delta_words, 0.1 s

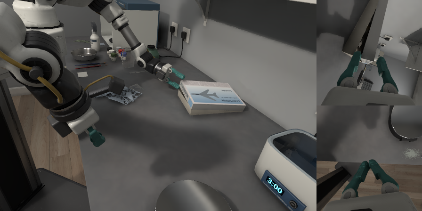R -107 291 329, 29 93 23, 62 0 -78, 0. L 120 387 834, 82 26 -52, 21 -97 -15, 37. Camera 1215, 4 53 85, 100 -7 0

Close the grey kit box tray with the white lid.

R right 0 L right 2 up 3 near 1 tipaway 2 tipleft 4 open 9
